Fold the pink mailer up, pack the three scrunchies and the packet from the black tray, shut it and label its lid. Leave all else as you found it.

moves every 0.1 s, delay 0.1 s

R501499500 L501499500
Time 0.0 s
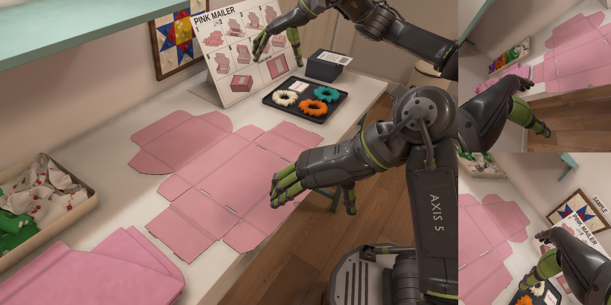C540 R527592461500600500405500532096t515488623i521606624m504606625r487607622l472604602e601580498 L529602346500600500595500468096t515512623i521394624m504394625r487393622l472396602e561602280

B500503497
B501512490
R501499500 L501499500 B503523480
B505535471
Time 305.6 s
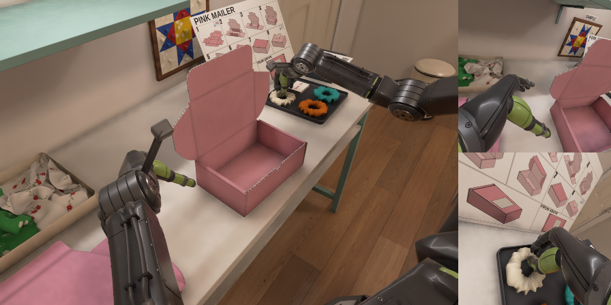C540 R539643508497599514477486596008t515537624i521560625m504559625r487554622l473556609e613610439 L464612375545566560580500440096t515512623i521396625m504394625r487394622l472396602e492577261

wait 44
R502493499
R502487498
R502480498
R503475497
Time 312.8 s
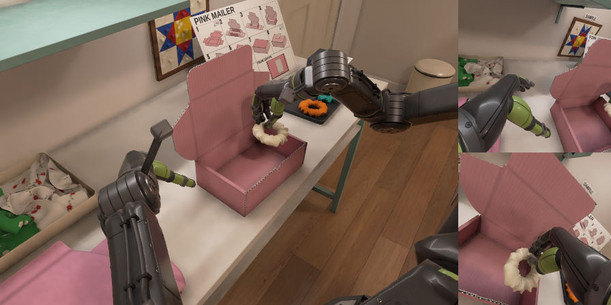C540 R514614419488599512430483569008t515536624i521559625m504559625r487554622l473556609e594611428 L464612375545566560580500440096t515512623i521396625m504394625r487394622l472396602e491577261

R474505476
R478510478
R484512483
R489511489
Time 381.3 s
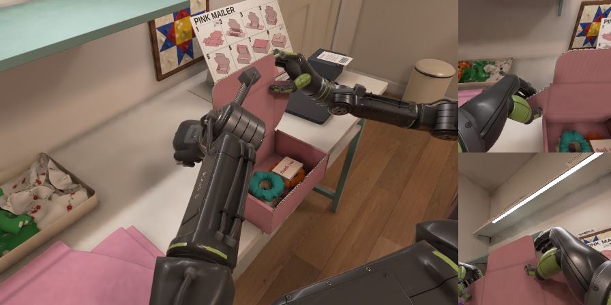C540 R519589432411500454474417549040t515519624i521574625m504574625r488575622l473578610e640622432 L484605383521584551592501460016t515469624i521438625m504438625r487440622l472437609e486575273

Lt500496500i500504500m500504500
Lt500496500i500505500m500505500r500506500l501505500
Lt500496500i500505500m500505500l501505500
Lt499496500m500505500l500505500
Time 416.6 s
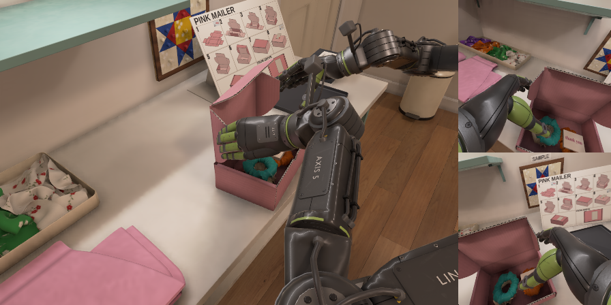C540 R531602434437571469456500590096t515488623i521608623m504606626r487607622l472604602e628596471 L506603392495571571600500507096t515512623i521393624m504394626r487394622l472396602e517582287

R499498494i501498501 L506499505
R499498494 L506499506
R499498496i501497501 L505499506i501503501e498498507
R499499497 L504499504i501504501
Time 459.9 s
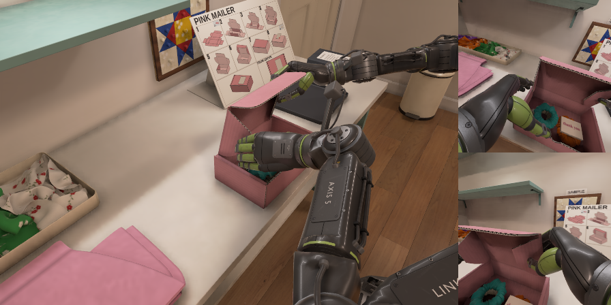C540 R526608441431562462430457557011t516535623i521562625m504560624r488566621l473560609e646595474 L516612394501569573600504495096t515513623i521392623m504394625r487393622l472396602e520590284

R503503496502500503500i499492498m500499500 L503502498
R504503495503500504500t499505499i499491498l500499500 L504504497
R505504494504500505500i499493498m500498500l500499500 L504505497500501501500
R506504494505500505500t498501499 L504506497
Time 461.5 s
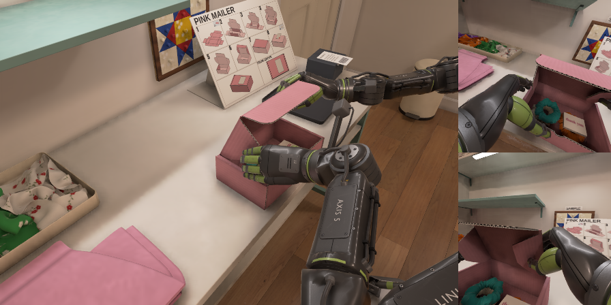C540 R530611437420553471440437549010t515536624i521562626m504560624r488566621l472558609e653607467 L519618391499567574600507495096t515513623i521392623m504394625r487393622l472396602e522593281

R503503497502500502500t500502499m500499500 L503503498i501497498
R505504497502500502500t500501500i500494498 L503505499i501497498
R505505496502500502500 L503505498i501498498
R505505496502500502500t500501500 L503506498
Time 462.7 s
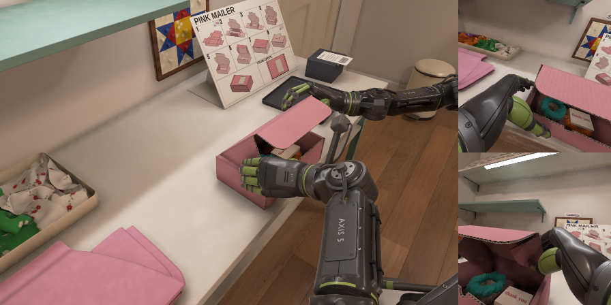C540 R534616433416548476446428543014t515533624i521562626m504562625r488566621l472558609e659617459 L517621385504567574599507489096t515513623i522393624m504394625r487393622l472396602e525591272

R502505498502500502500t501505499i499492497 L489473480500515500500i499501500
R502505498t502507499i499491497m500496499 L492473485500514500500
Rt502506499i500492498 L496480491500510500500
Rt501504499i500495499 L499491497
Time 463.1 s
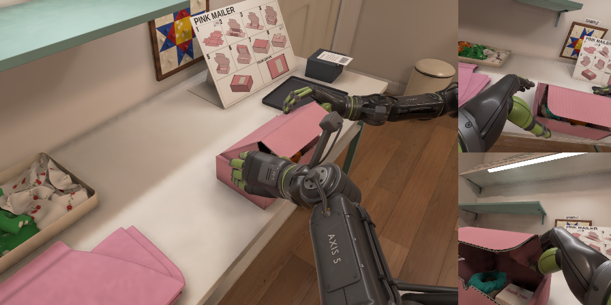C540 R535617432414546477448425541011t515534624i521561625m504561625r488566621l472558609e661620455 L513610377520567571594507467096t515513623i521397625m504394625r487393622l472396602e529577259

Rt501502499i500496499m500498499
Rt501500500i500497499
Rt501500500m500499500
Ri500498499 L500499500
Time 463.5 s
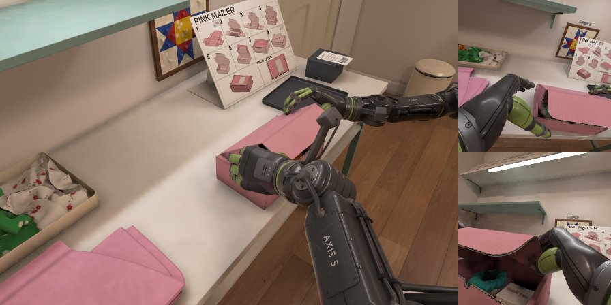C540 R535617432414546477448425541011t515535624i521561626m504561625r488566621l472558609e661620455 L513608376523567570593507464096t515513623i521398626m504394625r487393622l472396602e530575257

hold
Rt501501500m500498499
Ri499496499
Rt501502500
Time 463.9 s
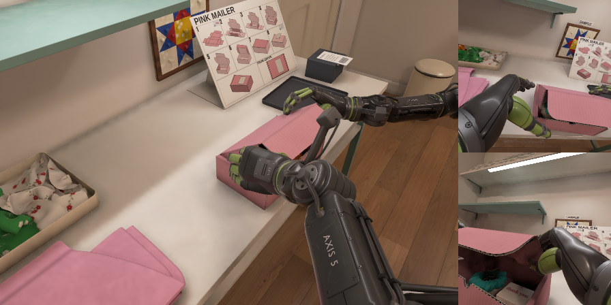C540 R535618432414546477448425541013t515534624i521561625m504561626r488566621l472558609e661620455 L513608376523567570593507464096t516513623i521398626m504394625r487393622l472396602e530575257

Rt501503499
hold
Rt501502499
hold
Rt501504499i500495498m500497498
Rt502506499i500493498m500496498
Rt502507498
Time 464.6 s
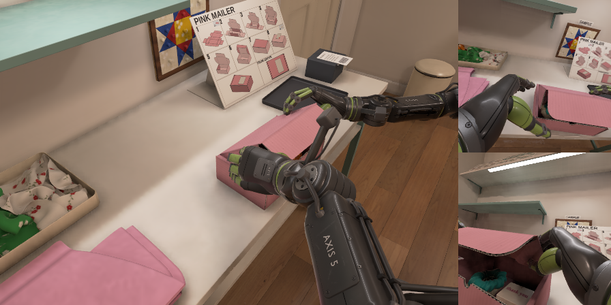C540 R535618432414546477448425541012t515534624i521561625m504561625r488566621l472558609e661620455 L513608376522567570593507464096t516513623i521398626m504394625r487393622l472396602e530575257

Ri500493498m501496499
hold
Rt500504499
Rt500503499
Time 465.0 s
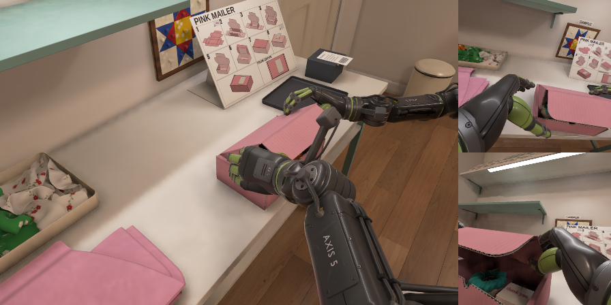C540 R535618432414546477448425541009t516536623i521560625m504560625r488566621l472558609e661620455 L513608376522567570593506464096t516513623i521398626m504394625r487393622l472396602e530575257

hold
Rt500502500i499495499
hold
hold
Rt500502499i500497499m500498499
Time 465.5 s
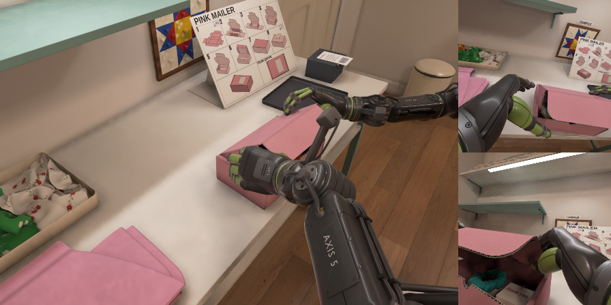C540 R535618432414546477448425541010t516535624i521560625m505560625r488566621l472558609e661620455 L513608376522567570593506464096t516513623i521398626m504394625r487393622l472396602e530575257

Rt500500499i500498499
Rt500499500m500499500
Rt500501500i500497499
Rt501505499i500495499m500497499
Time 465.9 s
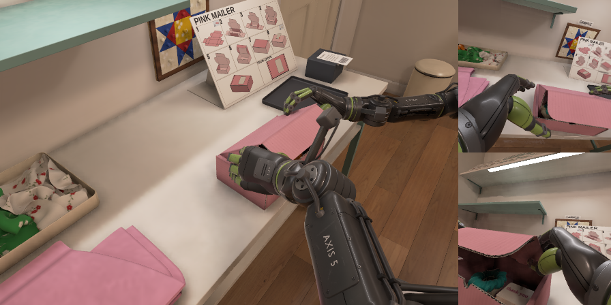C540 R535618432414546477448425541012t515534624i521560625m504561625r488566621l472558609e661620455 L513608376522567570593507464096t516513623i521398626m504394625r487393622l472396602e530575257

Rt501507498i500494498
Rt501506498
Rt501503499i499496499
Ri499495499
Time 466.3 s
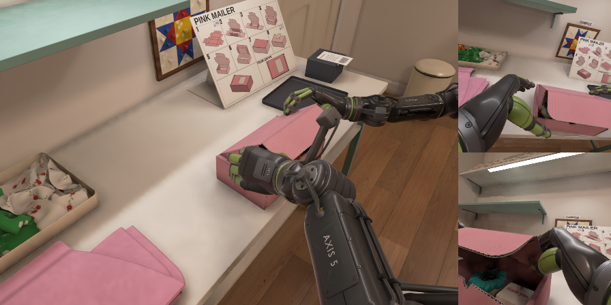C540 R535618432414546477448425541010t516536623i521560625m504560625r488566621l472558609e661620455 L513608376522567570593506464096t516513623i521398626m504394625r487393622l472396602e530575257

hold
hold
hold
Rt500502500
Ri500496499
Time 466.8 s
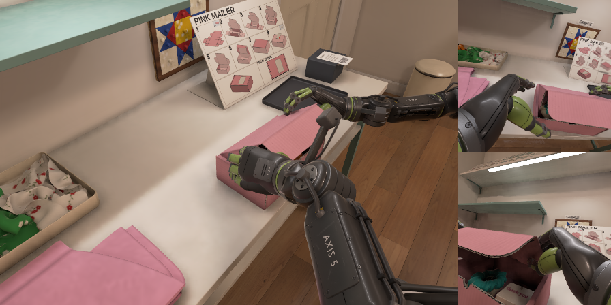C540 R535618432414546477448425541010t516535624i521560625m504560625r488566621l472558609e661620455 L513608376522567570593506464096t516513623i521398625m504394625r487393622l472396602e530575257

Ri500497499
Rt500502499m500498499
Rt500501499i500498499m500499499
Rm500499500
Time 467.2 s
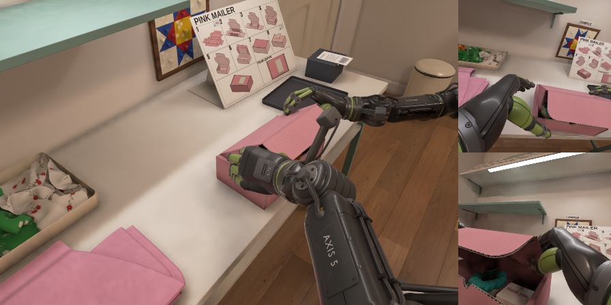C540 R535618432414546477448425541011t516535624i521560625m504560625r488566621l472558609e661620455 L513608376522567570593507464096t516513623i521398625m504394625r487393622l472396602e530575257

Ri500497499
Rt501506499i500494498m500497499
Rt501509498i500493498m500496498
hold
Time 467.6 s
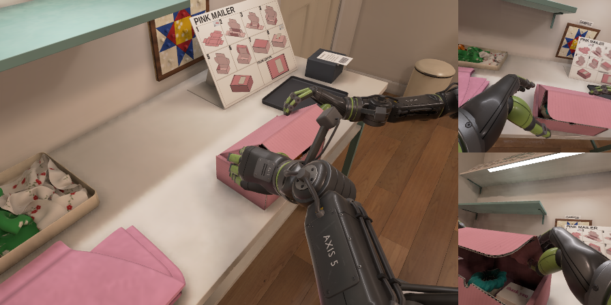C540 R535618432414546477448425541011t515535624i521560625m504561625r488566621l472558609e661620455 L513608376522567570593507464096t516513623i521398625m504394625r487393622l472396602e530575257

Rt501506499i499493498
Rt500503499i499495499
Rt500501500i499496499
Rt500499500i500497499m500498500
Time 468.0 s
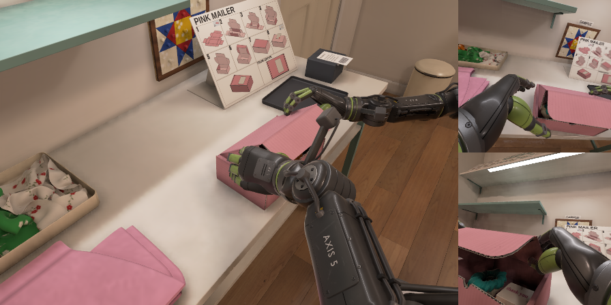C540 R535618432414546477448425541008t516537623i521560625m504560624r488566621l472558609e661620455 L513608376522567570593507464096t516513623i521398625m504394625r487393622l472396602e530575257

Rt500499500i500498499m500499500 L501497501499501501500t500498501i500498499m500501500r500502500l500501500
Rt500499500 L502492503496503502500
Ri500498500 L503486505492504504500t500494502r500504500l500502501e491488510
Ri500497499 L505481508489506506500t500488503i500501500m500502500
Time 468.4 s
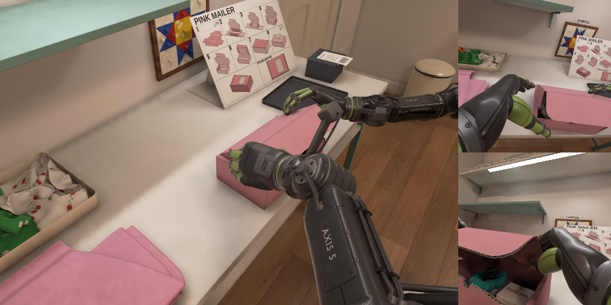C540 R535618432414546477448425541012t515534624i521560625m504561625r488566621l472558609e661620455 L514606377523571567592507461096t515511623i521400626m504395625r487395622l473400604e529574258

Rt500503499i500496499m500498499 L507480511486508507500t500495501m500505500r500504499l499501501
L509483513485509507500i500499499m500505500r500504499
L510486515485509507500t499500499m500505500r500504500l499502501
Rt501504499i500495498m500497499 L512491518486508507500t499498499i500496498m500505500r500504500l500502501
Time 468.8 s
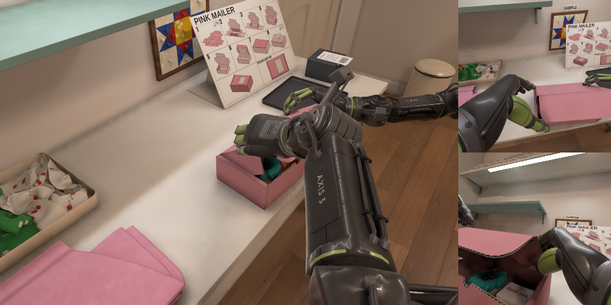C540 R535618432414546477448425541011t515534624i521560625m504561625r488566621l472558609e661620454 L516599381522585549586507449087t515504625i521405627m504399625r487401621l472401605e522568267

Re500501500 L514495522486508507500t500497499i500503498m500505500r500506500l500503501e482485542
Rt501505499i499495498 L517498529485509508500t500496500m500505500
Ri499494499m500497499 L520500535485509508500t500494501i500496499m500502500r500502500
Rt500505499 L522501538486508507500t500497500i500495499m500502500r500503500l500503501
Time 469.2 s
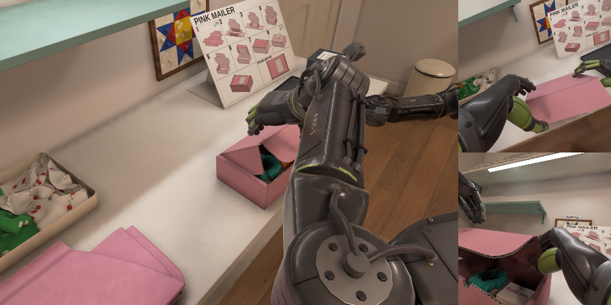C540 R535618432414546477448425541010t516535624i521560625m504560625r488566621l472558609e661620454 L523598391516595526578504437078t515500624i521408626m504406625r487406621l472405607e515562285

Rt500504499 L521502537486508507500t500496500i500504499m500505500r500506500l500505502e496482562
Rt500502499i500496498m500498499 L518504532486508508500i500509499
Rt500500499i500498499 L514505523487508507500t500496500i500510500m500505500r500505500l500505502
Rt500499500m500499500 L508507512491506505500t500496500i500505500m500505500
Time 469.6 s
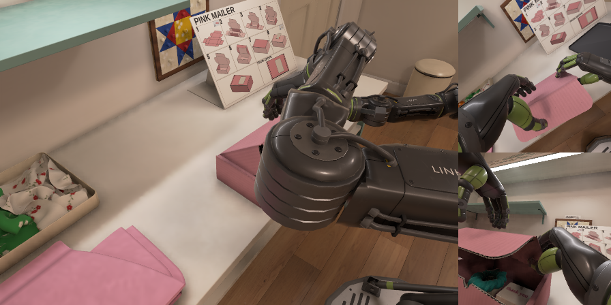C540 R535618432414546476448425541009t516535624i521560625m504560625r488566621l472558609e661620455 L531600405508600503570497428070t515495625i521410625m504410625r488412621l472410609e513555312

Rt500501500i500497499 L503509504495503503500i500504500m500505500r500503500l500503500
Rt500506499i500494498m500497499 L501510500498501501500t500498500i500501500m500501500
Rt500508498 L500509499t500489500i500506500m500503500
Rt500507498m500496498 L500507499t500499500i500501500m500501500
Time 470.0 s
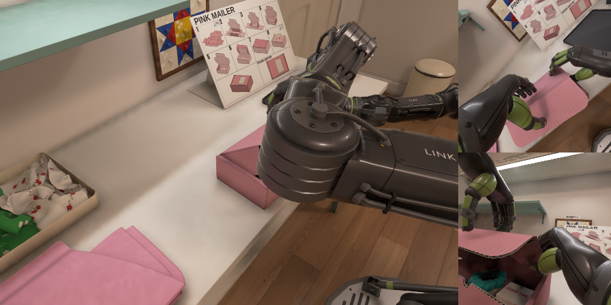C540 R535618432415546477448425541010t516535624i521560625m504560625r488566621l472558609e661620455 L532605407504600496567494426062t515492625i521415625m504414625r488415621l472414609e514554321

Rt500504499 L500504499502500502500t500493500i500505500m500504500r500502500l500502500
Rt500502500i499495499m500497499 L501503499505500505500t500502500i501500500m500502500
L501504498509500508500t500500499i500501500m499500500r500504500l500504500
Rt500501499i500497499 L500505498511500510500t500493499i500504500m500502500
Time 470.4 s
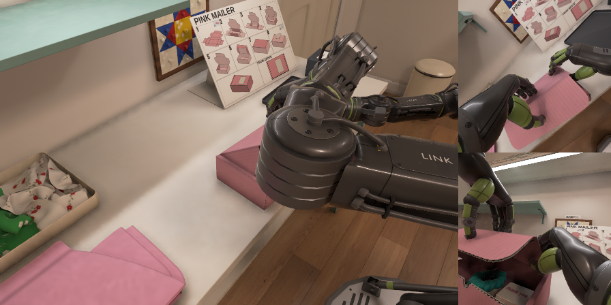C540 R535618432415546477448425541009t516536624i521559625m504560624r488566621l472558609e661620455 L531607408499600501567501426055t515488625i521419626m504418625r488417621l472415609e513556320

Rt500501499i500498499m500499499 L500505499512500511500t501483498i500508499m500504499r500504500l500504500e498508493
Rt499500500i500499500e500499501 L500504500513500511500t502473495i500513498m500508499
Rt500501500i500498499m500499500 L500504500512500511500t502478496i500511498r500506500l500505500
Rt500503500i500497499 L499504500511500510500t501489498i500509499m500506500r500507500l500506500
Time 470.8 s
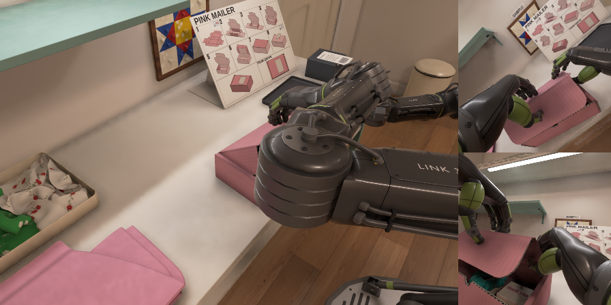C540 R535618432415546477448425541011t515534624i521560625m504560624r488566621l472558609e661620454 L531609408485598517565522427037t515476623i521426625m504422624r488421621l472420609e513560317

Rt501504499l500499500 L499503500510500509500t500502501i500505500r500509500l500508500
L499503499509500507500t500504502i500501501l500506500
Rt503504499 L499503499507500506500t500502501i500501500m500502500r500505500l500505500e500508498
Rt502503499i500499500 L499503500506500506500t501499500i500501500r500503500l500504500
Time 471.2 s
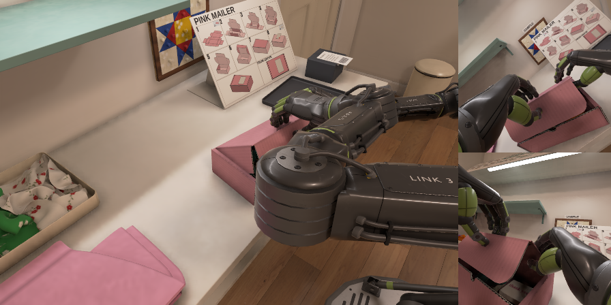C540 R535618432415547477448425541011t514533624i521558625m504559625r488566621l472557609e661620455 L530610409472591532560543433027t515471623i521431625m504428624r488431621l472428609e512566315

L500502500505500505500t501500500r500503500
Rt502502500 L500501500t501501500i500501500l500502500
Ri500499500 Lt501502501m500500501
Lt501504501i500497501r500494500l500494500
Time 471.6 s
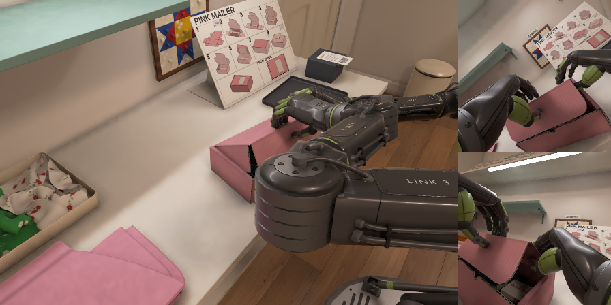C540 R535618432415546477448425541011t515533624i521559625m504559625r488566621l472557609e661620454 L530610409467587537558549435027t515472623i521432625m504429624r488433622l472432609e512568315

Ri499500500m501500500r499501500
Rt501501499 L500499500498500499500t500505501i500496500m500499500
L500496502493500494500t500505501i500498500
Ri501500500m499500500 L501493503489500491500t500508501i500496500m500496500r500497500l500496500
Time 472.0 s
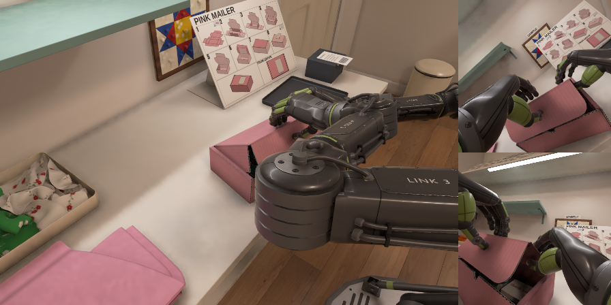C540 R535618432415546477448425541012t515532624i520559625m505560625r487567621l472557609e661620454 L530610409469589535559547434033t515477624i521429625m504428625r488427622l472426609e512568315

Rt502503500 L501492504488501489500t501507500r500497500e501479506
Rt502506499i500498499 L502493504488501489500t501509500i500494500m500494500r500494500l500494500
Rm500499500 L502493503488501489500t501507500
Ri500497499 L503495503488501489500t501510499i500492500m500492500r500492500l500492500
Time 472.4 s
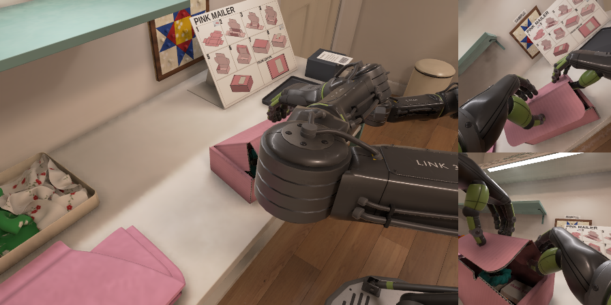C540 R535618432414546477448425541013t515533624i521560625m504561625r487567621l472557609e661620454 L531608411484597518564524427048t515486625i521423626m504423625r488423622l472421609e513560318

Rt501503499m500498499 L503496503489502490500t500504500
L505498504490502491500t500505500i500492500m500492500r500492500l500493500
L505500504492502493500i500494500m500494500r500494500l501497500
L506503503494502495500
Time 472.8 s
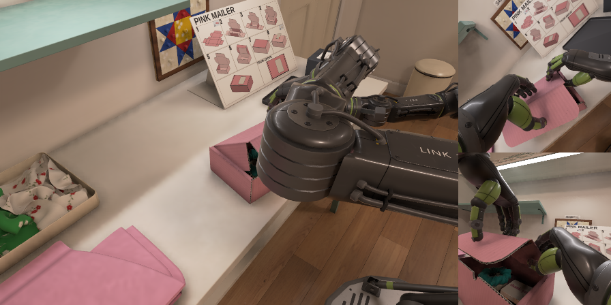C540 R535618432414546477448425541012t515534624i521561625m504561625r487567621l472557609e661620454 L533607412499600502564502423064t515493624i521415626m504414625r487414622l472412609e514556322

Rt501504499i499496499m500497499 L505506499498502498500r500498500l501500500
Rt501505499i499495499 L503506497501501501500i500499500
hold
Rt501503499i500497499 L501501498l500499500
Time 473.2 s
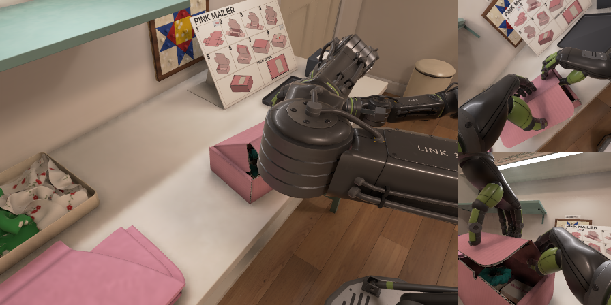C540 R535618432415546477448425541011t515534624i521559625m504560625r487567621l472557609e661620454 L534609412501600499562499422068t515495624i521412626m504411625r487411622l473411609e514557324

Ri500498499
Rt501502500m501499500 Ll499498500
Rt500502500
R502498499t500501500i500499500m500499500
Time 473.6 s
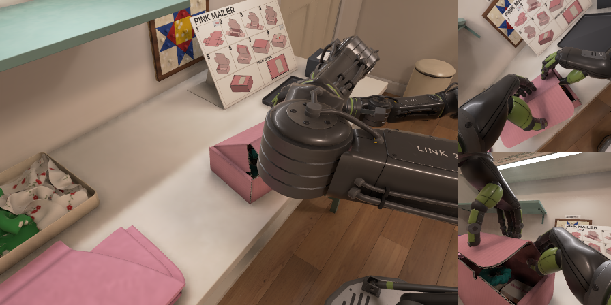C540 R535618432415546477448425541011t516533624i521559625m504560625r487567621l472557609e661620454 L534609412500600499562499422069t515495624i521411626m504411625r487411622l473410609e514557324

R504498499i500499500m499500500
R508496500500500499500t500499500i500501500m499501500r500501500l500501500
R515493502498501497500t500498500i500503500m500503500r500504500l500504500
R521491506496501493500t500501499i500500499m500500499r500501500l500501500
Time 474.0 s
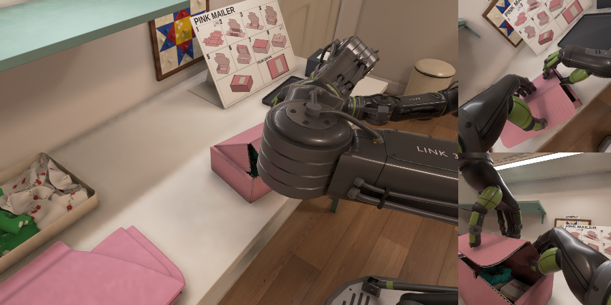C540 R537617433415547477447426542014t515531625i521560625m503561625r487568621l472557609e663619455 L534610412501600499562499422069t515495624i521411626m504411625r487411622l472411609e514557324

R524490510494501489500t501500499i500502500m500502500r500502500l500502500
R523490514492501487500t501493499i500509500m500508500r500508500l500511500
R518490516491501486500t500482500i500519500m500516500r500516500l500520500 Li499500499
R513491516492500485500t499491500i500509500m500508500r500506500l500510500
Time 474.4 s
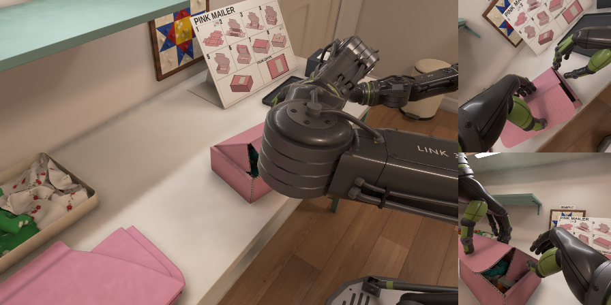C540 R547614438423558473437440550025t516527624i521567625m503567625r487574621l472566609e669603465 L534610412500600499562499422069t515495624i521411626m504411625r487411622l472411609e514557324

R509493516492500484500t499487500i500512500m500513500r500510500l501513500 L500499499m501501500
R505496515493500484500t500494500i500506500m501507500r500504500l500509500 Li501500501
R502497514495497485500t500489500i500511500m501512500r500509500l500514500 Li501500501
R497499514497495485500t500494500i500505500m500505500r500503500l500507500 Lm500501500
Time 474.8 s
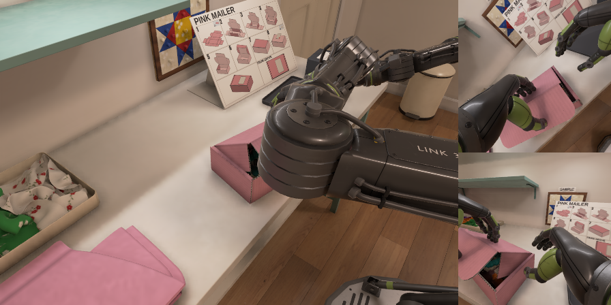C540 R551613444436569466427460555051t515514624i521580625m504580625r487585622l472581609e670584473 L534610412501600499562499422069t515495624i520411625m504411625r487411622l472411609e514557324

R490500515499492486500t500490500i500510500m500510500r501506500l501506499
R482501514501490486500i500506500m500506500l501504498
R478502514502490486500t500490500i500510500m500510500r500509500l500510496
R477504511502489487500i500506500m500506500r500506500l499507497
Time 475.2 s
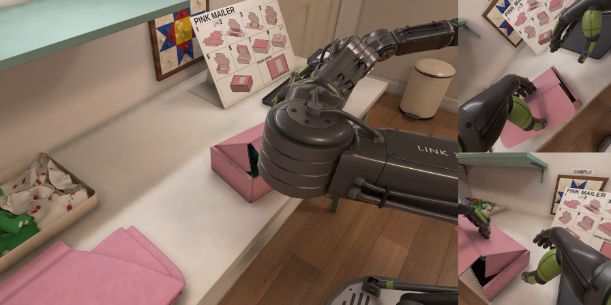C540 R547614451456580459415478548072t515504624i521591625m504590625r488591622l473590609e663578477 L534609412500600499562499422069t515495624i521411626m504411625r487411622l472410609e514557324

R479505507502487489500t500492500i500507500m500508500r500508500l499509496 Lm500501500
R481507504502486491500t500493500i500506500m500507500r500506500l499507497
R481509502502484494500i500502501m500506500r500505500
R481511500501483496500t500495499i500504499m500505500r500505500l500505497
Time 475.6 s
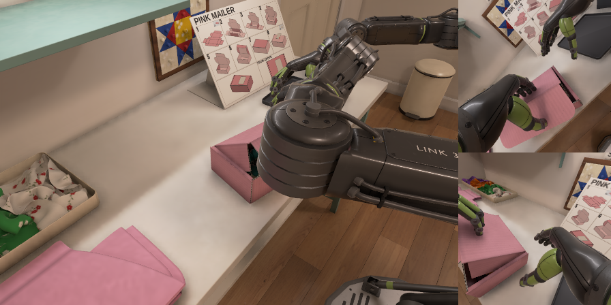C540 R538617455481587455404494528094t515492624i521601625m504601625r488602622l472600605e648579479 L534609412501600499562499422069t515495624i521411626m504411625r487411622l472410609e514557324

R482513498501483496500i500504499l500503498
R484515496501484497500t500497499m500503500r500503500l500503498 Lm499501500
R486516493501486498500l500501499
R488517489501488498500i500502499l500500501
